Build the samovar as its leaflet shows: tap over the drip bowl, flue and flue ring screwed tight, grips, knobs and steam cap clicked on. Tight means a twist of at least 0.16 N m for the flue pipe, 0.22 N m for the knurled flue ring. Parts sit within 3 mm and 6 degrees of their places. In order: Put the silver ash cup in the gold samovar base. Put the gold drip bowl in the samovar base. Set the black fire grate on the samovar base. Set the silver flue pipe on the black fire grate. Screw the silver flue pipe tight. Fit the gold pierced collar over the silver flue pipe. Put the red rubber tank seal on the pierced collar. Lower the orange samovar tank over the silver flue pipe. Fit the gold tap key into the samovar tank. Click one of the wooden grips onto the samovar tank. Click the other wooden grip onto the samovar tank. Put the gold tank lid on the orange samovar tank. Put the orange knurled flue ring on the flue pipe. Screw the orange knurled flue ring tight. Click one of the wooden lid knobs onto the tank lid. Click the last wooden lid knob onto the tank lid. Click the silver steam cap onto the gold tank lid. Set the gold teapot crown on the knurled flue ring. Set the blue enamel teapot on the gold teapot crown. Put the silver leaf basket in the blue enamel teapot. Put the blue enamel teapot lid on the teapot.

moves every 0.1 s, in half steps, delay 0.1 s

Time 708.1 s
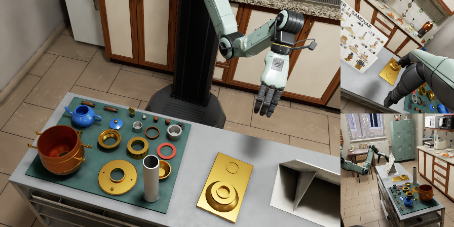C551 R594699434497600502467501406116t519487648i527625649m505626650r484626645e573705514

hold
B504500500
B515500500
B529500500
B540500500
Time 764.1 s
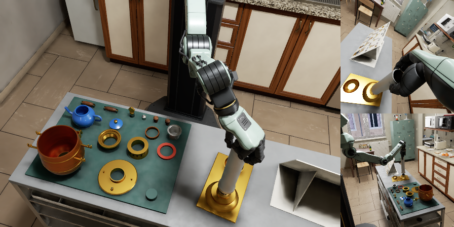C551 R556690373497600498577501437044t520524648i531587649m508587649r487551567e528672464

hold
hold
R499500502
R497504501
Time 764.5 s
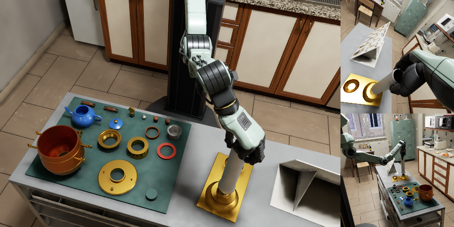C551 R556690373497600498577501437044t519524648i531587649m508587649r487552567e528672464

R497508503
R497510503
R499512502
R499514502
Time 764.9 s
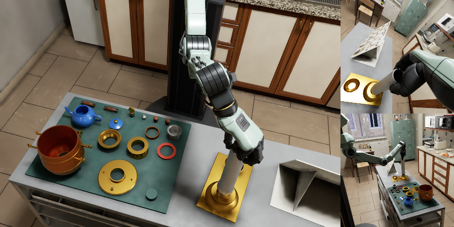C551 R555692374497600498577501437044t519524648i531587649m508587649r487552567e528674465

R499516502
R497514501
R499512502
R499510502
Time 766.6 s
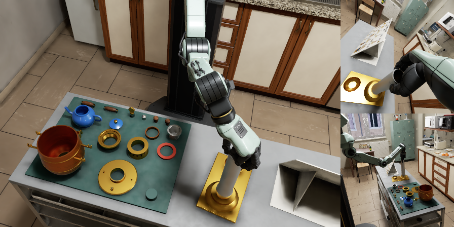C551 R556700374497600497577501437044t519524648i531587649m508587649r487552567e528677467

R498510499
hold
R499510497
R499510497
hold
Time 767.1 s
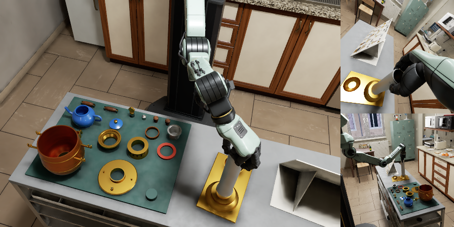C551 R556700374497600497578501437044t519524648i531587649m508586649r487552567e528677467

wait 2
R497508501
R499506502
R500502500
hold
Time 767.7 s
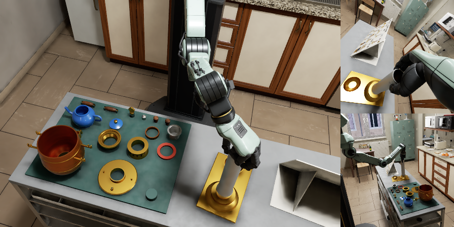C551 R556700374497600497578501437044t519524648i531587649m508586649r487552567e528678467

R500500500
R498496499
R499496497
R499494497
R501494498
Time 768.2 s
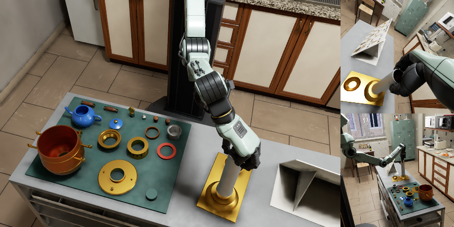C551 R555700374497600498577501437044t519524648i531587649m508587649r487552567e528677467

hold
hold
hold
hold
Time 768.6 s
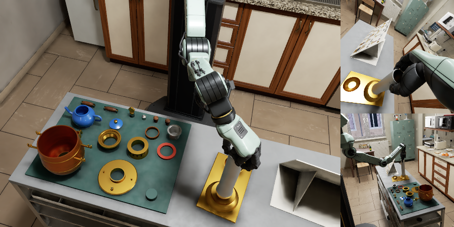C551 R555700374497600498577501437044t519524648i531587649m508587649r487552567e528677467

hold
hold
R497498501
R497498501501500498500
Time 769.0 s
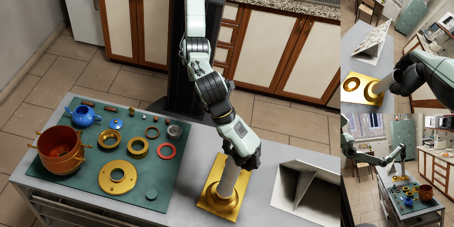C551 R556700374497600498577501437044t519524648i531587649m508587649r487552567e528677467

hold
hold
hold
hold
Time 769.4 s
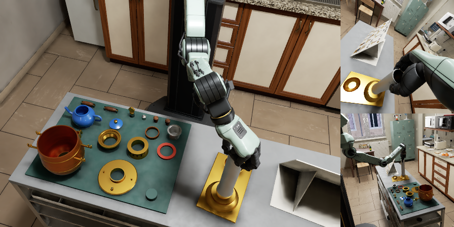C551 R555700374498600498578500437044t519524648i531587649m508587649r487552567e528677467

hold
R498496499
hold
R497498501
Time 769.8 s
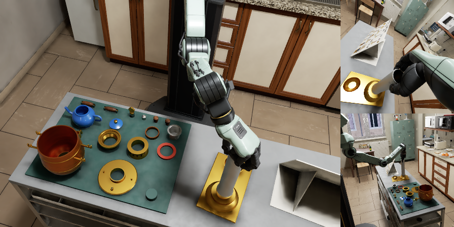C551 R555700374498600498578501437044t519524648i531587649m508587649r487552567e528677467

R497498501
hold
hold
hold
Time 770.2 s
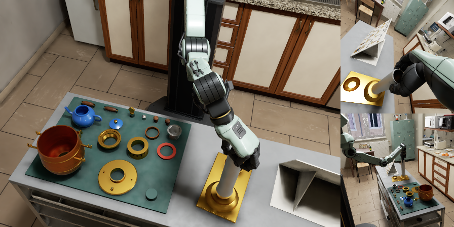C551 R555700373498600498578501437044t519524648i531587649m508587649r487552567e527677467

hold
hold
hold
hold
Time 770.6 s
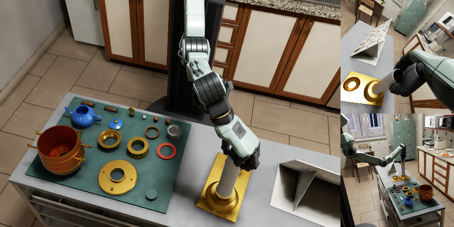C551 R555700373498600498577501437044t519524648i531587649m508587649r487552567e527677467

hold
hold
hold
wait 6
R501498503
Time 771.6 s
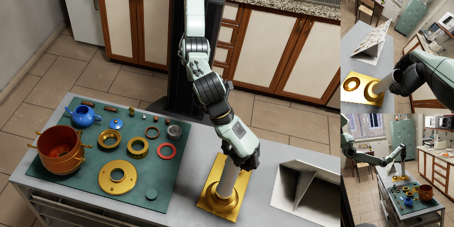C551 R555700373498600498578501437044t519524648i531587649m508587649r487552567e527677467

hold
hold
R500498500
R500500500
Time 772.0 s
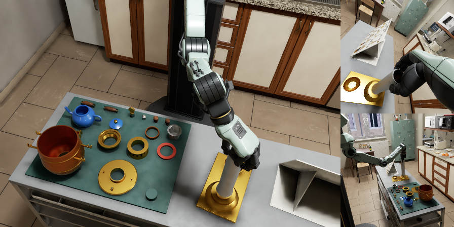C551 R555700374498600498577501437044t519524648i531587649m508587649r487552567e527677467

R500500500
hold
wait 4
R502498501
R502500501499500502500
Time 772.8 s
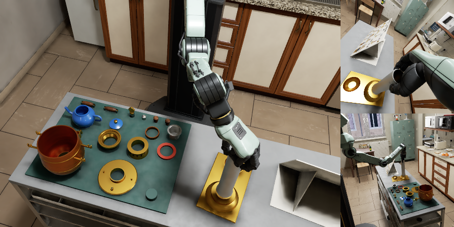C551 R555700373498600498577501437044t519524648i531587649m508587649r487552567e528677467

R502500501
R502500501
hold
R500500500
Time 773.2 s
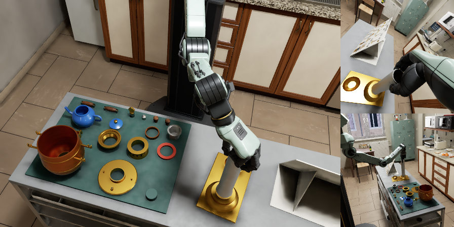C551 R555701373497600498577501437044t519524648i531587649m508587649r487552567e528677467

Rt503520496m500491498
R500498500
R500500500
hold
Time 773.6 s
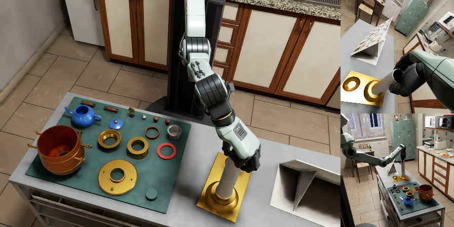C551 R556701373497600498578501437044t520524648i531587650m508587650r487552567e528677467

hold
hold
R498502499500508500500
R498502499500518500500
R499502502500526500500
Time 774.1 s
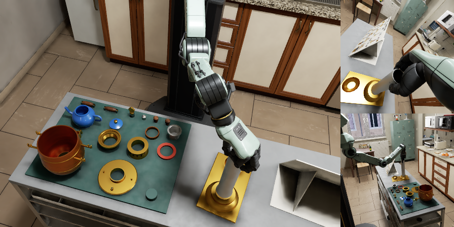C551 R555701373497600498573501432044t521524648i531587650m508586650r487552567e528679468

R500502500500532500500
R500502500500536500500
R499502502500536500500t501520496
R499502502500536500500
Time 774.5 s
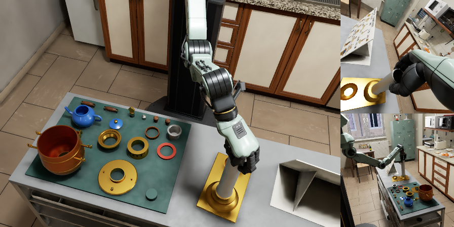C551 R556701374497600499556501417044t521524648i531587650m508587650r487552567e530683470

R500502500500536500500
R500502500500534500500
R500502500499534502500
R500502500501536503500
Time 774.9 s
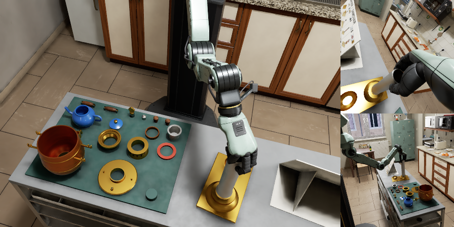C551 R556702374497600500532501405044t520524648i531587650m508587650r487552567e534686473

R500502500502536501500
R500502500500536500500
R500502500499536502500
R500500500499534502500
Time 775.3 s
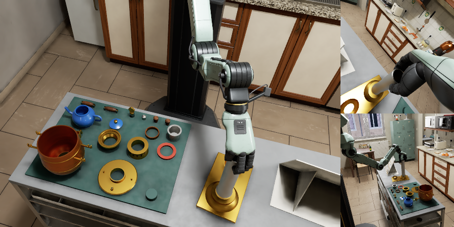C551 R556702374496600501500501400044t520524648i531587650m508587650r487552567e539688475

R499500502500534500500
R499500502500536500500
R500500500502536501500
R499500502502534501500
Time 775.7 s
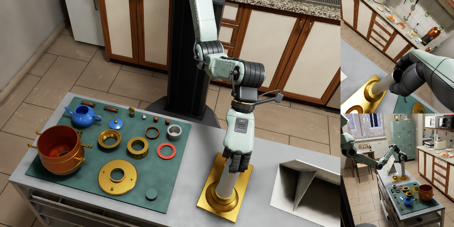C551 R557702374497600502473501404044t520524648i531587650m508587650r487552567e544687475

R501500503499534502500
R500500500499536502500
R500500500500536500500
R500500500500534500500t500519496
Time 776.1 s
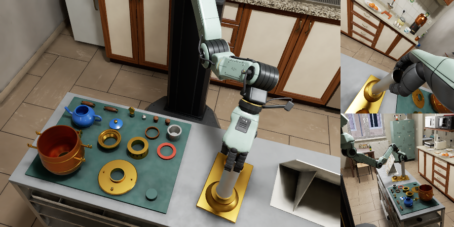C551 R557702374498600503451501413044t520524648i531587650m508587650r487552567e547685475

R499500502502534501500
R499500502502536501500
R499500502500536500500
R499500502499536502500
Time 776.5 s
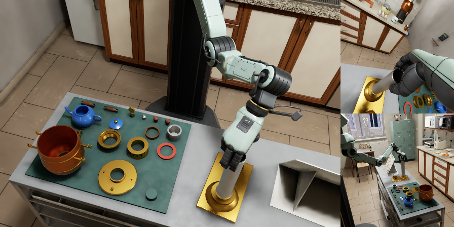C551 R558702374499600503429501429044t520524648i531587650m508587650r487552567e551680472

R499502502500534500500
R499502502500534500500
R499502502502536501500
R499502502502536501500
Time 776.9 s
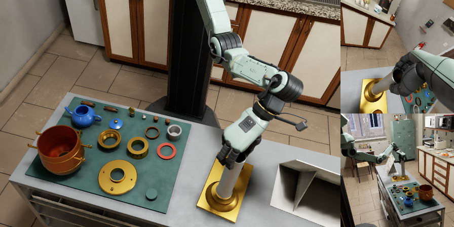C551 R558702374499600503413501451044t520524648i531587650m508587650r487552567e554673469

R499502502500534500500
R499502502500524500500
R497504501502514501500
hold
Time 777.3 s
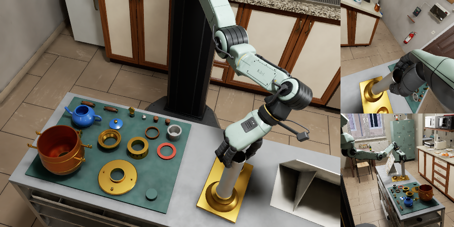C551 R558702374500600503404501471044t520524648i531587650m508587650r487552567e557664466

hold
Rt500515497i499492499m500493498
Rt500505500i500497500m500498500
Rt500499500i500501500m500501500
hold
Ri500501500m500501500
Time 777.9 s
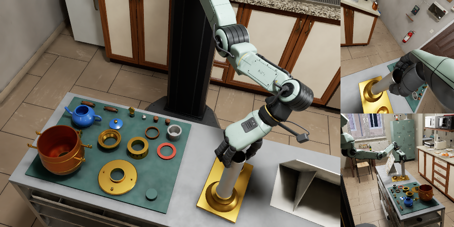C551 R558702374500600504404501473047t520522649i531588650m508588650r487552567e557662465

R500502500t500500499i500501500m500501500
Rt500498500i500503500m500503500
Rt500493500i500507500m500508500r500498503
Rt500490500i499510500m500510500r500497507
Rt500492500i499509500m500509500r500497508
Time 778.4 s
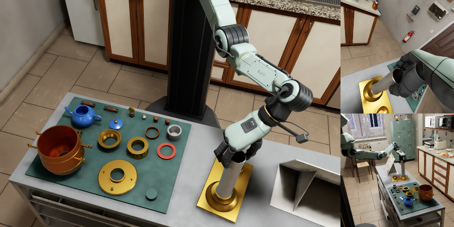C551 R558702374500600504404501473057t520518648i531594650m508593650r487551569e557662465

Rr500498507
Rm500503500r500500505
Rr500500504
hold
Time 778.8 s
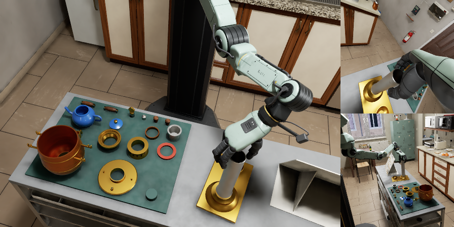C551 R558702374500600504404501473070t520512648i531601650m508600650r487548578e557662465

R500500500500498500500
R501500498500486500500
R500500500500472500500
R500498500498456499500
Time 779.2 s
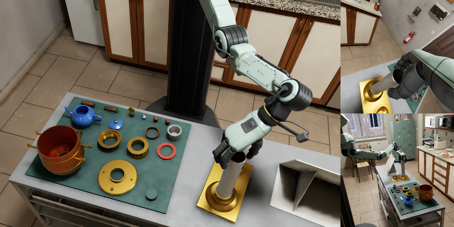C551 R558702374499600504406501465070t520511648i531601650m508601650r487548579e556667467

R500498500499446497500
R499500502501440498500
R499500502500434500500
R500502500498432499500
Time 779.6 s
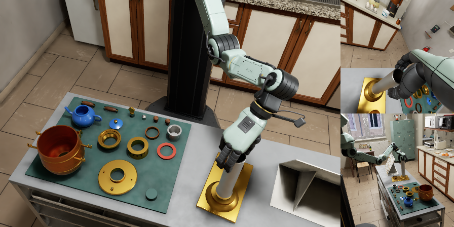C551 R558702374498600504429501429070t520511648i531601650m508601650r487548579e551681473

R498502499498434499500
R498502499500434500500
R498500499501434498500
R498500499501432498500
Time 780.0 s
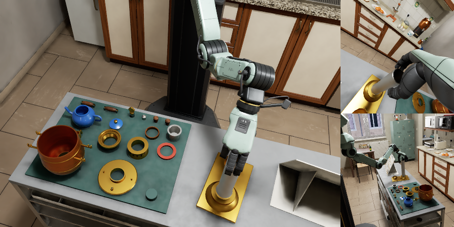C551 R557702374496600502474501403070t520511648i531601650m508601650r487548579e543688476

R500502500501432498500
R500500500499434497500
R500498500499434497500
R500498500501432498500
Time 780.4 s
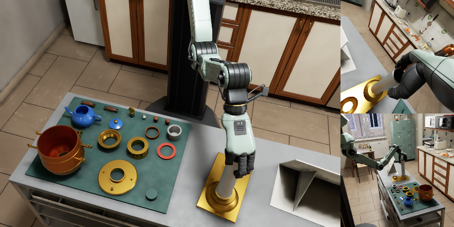C551 R556702374495600500519501402070t520511648i530601650m508601650r487548579e536688475

R498500499503432497500
R498500499501434496500
R499500502501434498500
R499500502501434498500
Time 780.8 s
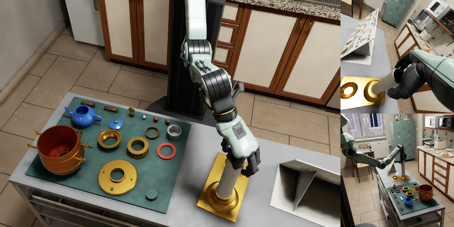C551 R556702374497600498566501425070t520511648i531601650m508601650r487548579e529682470

R500498500501436498500
R498500499501446498500
R499500502503458499500
R501498503503472499500
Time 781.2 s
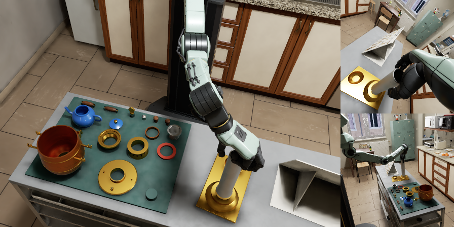C551 R555703373499600496594500467070t520511648i531601650m508601650r487548579e526665461

R501498503500488500500
hold
R500500500
Rt500505500i500496500m500496500
